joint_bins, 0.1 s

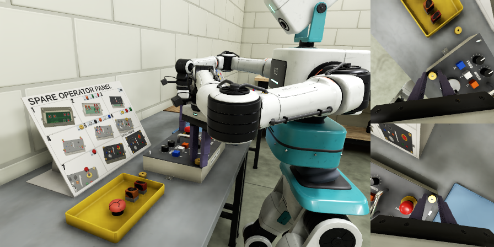R joints 94 43 -95 101 -88 87 -126, 468 -196 73, 0 0 -100, 6 -100 0, 36. L joints 83 38 -82 120 87 -96 127, 373 127 72, 0 0 -100, 72 -70 0, 36. Torso joints 354. Base. Camera 336 829 407, 11 -95 -30, -99 -13 3

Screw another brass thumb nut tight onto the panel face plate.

127 128 129 129 127 129 86 72 126 129 130 130 127 127 171 72 128 128 128 128
